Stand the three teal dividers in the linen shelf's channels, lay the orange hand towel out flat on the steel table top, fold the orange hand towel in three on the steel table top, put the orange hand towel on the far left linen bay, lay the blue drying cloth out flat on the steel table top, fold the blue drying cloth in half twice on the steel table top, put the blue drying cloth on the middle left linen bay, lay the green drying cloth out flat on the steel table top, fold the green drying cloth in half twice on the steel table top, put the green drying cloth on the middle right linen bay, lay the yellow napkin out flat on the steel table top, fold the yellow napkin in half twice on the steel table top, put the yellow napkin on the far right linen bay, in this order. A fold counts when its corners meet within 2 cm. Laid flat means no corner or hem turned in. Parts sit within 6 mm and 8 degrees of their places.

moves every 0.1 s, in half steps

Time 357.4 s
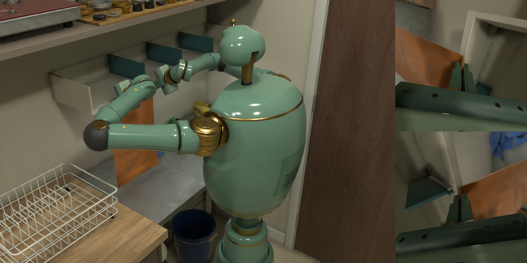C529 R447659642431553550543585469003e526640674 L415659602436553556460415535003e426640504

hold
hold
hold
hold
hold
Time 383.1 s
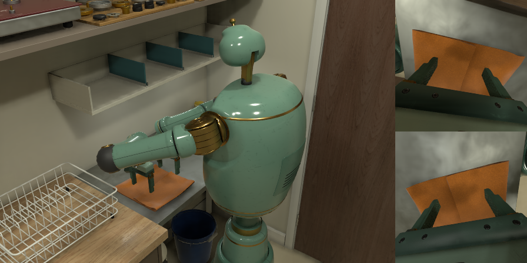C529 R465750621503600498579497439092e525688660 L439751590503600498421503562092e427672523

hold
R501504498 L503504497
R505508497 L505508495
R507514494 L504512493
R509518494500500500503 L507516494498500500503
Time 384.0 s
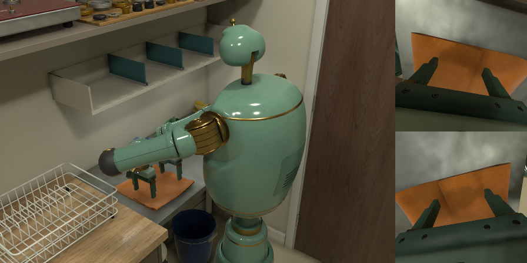C529 R467758620504600498579496439092e526692658 L441758588504600497421505562091e428676523

R501524498 L501524498
R501520498 L502522500
R500514498 L500516500
R500512500 L500510500
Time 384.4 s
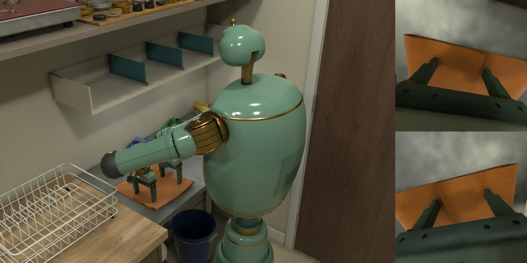C529 R467763619504600497579495439091e527694656 L441763588504600497421504562091e429678523

L502506500
hold
L500504500
hold
R502504500500500500504 L500504500500500500504
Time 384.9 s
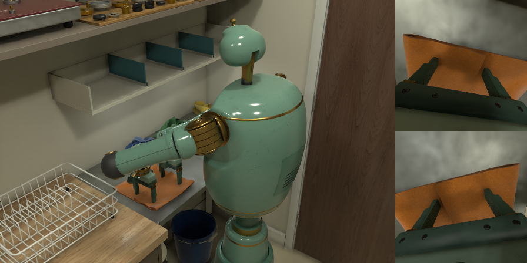C529 R467763619503600498579496439091e527694656 L441763588503600498421504562091e429679523

R504504499 L501504498
R505504497500500500509 L503504497500500500509
R505504497 L505504495
R505504497500500498505 L505504495500500500506
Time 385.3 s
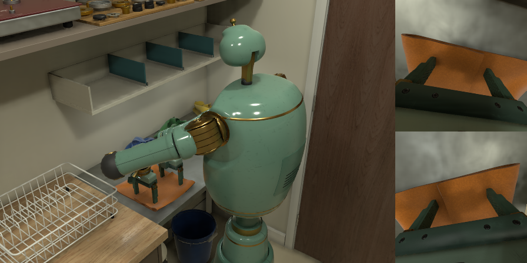C529 R467763619503600498579497439100e527695656 L442763587503600498421503562100e429679523

R507504496 L505504495
R507504496500500500506 L505504495498500499505
R507504496 L507504494
R505504497 L507504496500500500500
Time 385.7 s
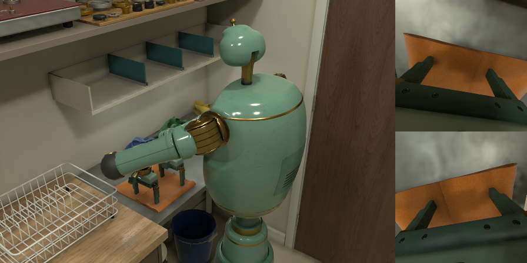C529 R468763618502600498579497439109e528695656 L443763587503600498421504562109e429679523

hold
R504504499
R504504499 L501504498
hold
R504502499 L501502498
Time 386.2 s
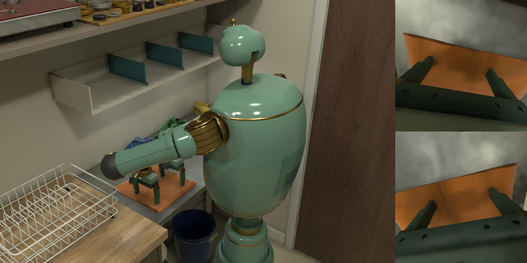C529 R468763618502600498579497439109e528695656 L443763587503600498421503562109e429679522

R504494499 L501492498
R502482500500500498497 L501482498500500500497
R498468500500500500500 L498470500
R495460503500500502485 L493462504500500500489
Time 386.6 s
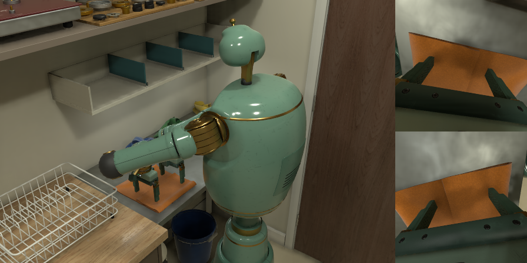C529 R468758618502600498579497439095e527693658 L443758587503600499421503562095e428677522

R485458512503500503500 L483460513500500502500
R474464521503500505487 L474462521503500505487
R462470530503500505500 L464470530506500507500
R454478537505500505487 L458478536506500507487
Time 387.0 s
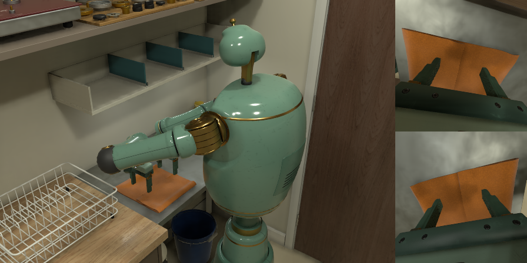C529 R462751623499600500579501439070e525689659 L436751592499600501421498562070e427673523

R454488539506500507500 L456486536504500507500
R459496541506500507488 L455494532503500505488
R464498544503500505500 L454498528503500505500
R466500546503500505490 L451500525505500505490
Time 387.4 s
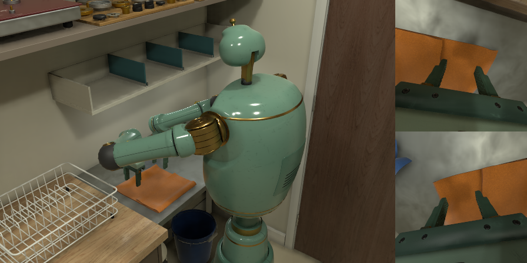C529 R453750632495600504579506439047e522686658 L426750599495600504421494562047e427672527

R472502544503500505500 L450500521505500505500
R475502539503500505495 L454502516503500505495
R481502532503500505500 L464502513e501496512
R486500524503500503500 L474502511503500503500
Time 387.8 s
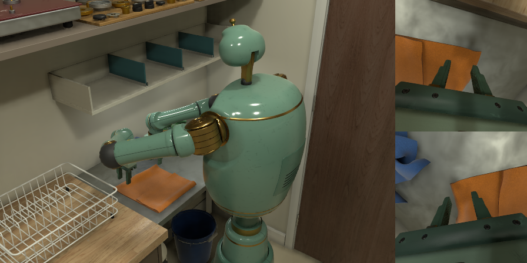C529 R448751640492600506579510439042e521685657 L417750602493600506422491561042e428673530

R493500514 L487500505
hold
hold
hold
hold
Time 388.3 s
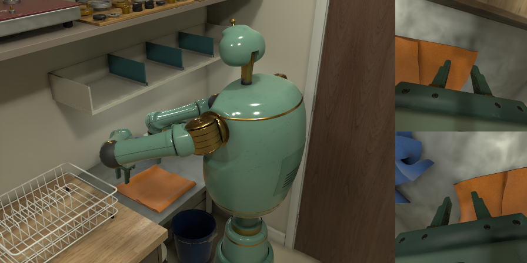C529 R447751641492599506579510439042e520685657 L416750602492599507422489561042e428672530

R499504502 L496504501500500500505
R495510503500500498503 L491510504498500499507
R491516506497500497500 L486516510497500497500
R491520506497500497493 L483522515497500497505
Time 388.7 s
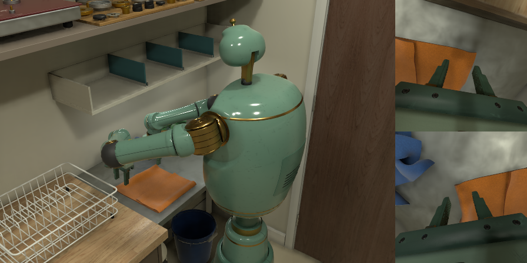C529 R446752642493600506579509439045e519685655 L414752603493600506422491561049e428674533

R493526506497500495500 L485528512497500495500
R495532505495500495500 L488530509497500495500
R497532503495500495500 L493532506497500495500
R498530500497500495500 L497532503495500495500
